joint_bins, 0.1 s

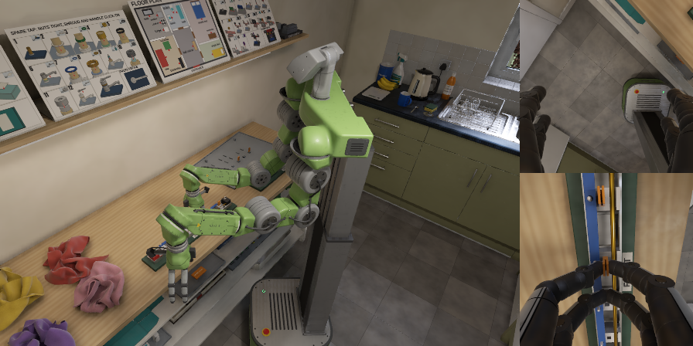R joints -18 5 32 71 127 140 6, 502 -52 936, -1 1 -100, -76 65 2, 0, tips 18 -8 146, 18 7 146, -18 4 145, -18 -5 145. L joints 29 2 93 24 75 -165 136, 480 423 1146, 0 0 -100, 0 -100 0, 126, tips 18 74 147, 18 -74 147, -18 -74 147, -18 74 147. Torso joints 818. Base. Camera 311 1092 2068, -6 -80 -60, -100 4 5

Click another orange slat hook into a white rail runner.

128 128 127 128 129 126 129 0 128 128 128 128 128 128 128 128 128 128 128 128 128 128 128 128 128 128 128 255 128 128 128 128 128 128 128 128 128 128 128 128 128 128 128 128
